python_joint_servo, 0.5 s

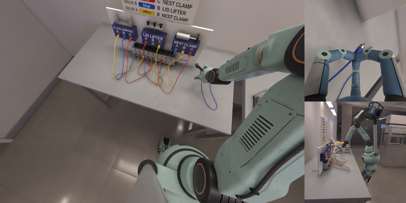R joints -3 26 123 -12 -15 68, 545 40 76, 62 9 -78, 50 -81 31, 2, tips 0 -9 132, 7 3 129, -7 6 132. Torso joints 285. Base. Head 18 68. Camera 26 228 661, 35 12 -93, 31 -95 0
arm.servo_j([-0.045, 0.458, 2.145, -0.205, -0.269, 1.179])
arm.gripper.move(0.002)
arm.move_thumb(0.000, -0.009, 0.132)
arm.move_index(0.007, 0.003, 0.129)
arm.move_middle(-0.007, 0.006, 0.132)
torso.move(0.285)
base.move(0.000, 0.000, 0.000)
head.move(0.318, 1.189)

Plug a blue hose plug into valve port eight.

arm.servo_j([-0.236, 0.217, 2.333, 0.422, -0.301, 0.761])
arm.gripper.move(0.000)
arm.move_thumb(0.000, 0.000, 0.126)
arm.move_index(-0.001, -0.001, 0.124)
arm.move_middle(0.005, -0.002, 0.123)
head.move(0.316, 1.189)
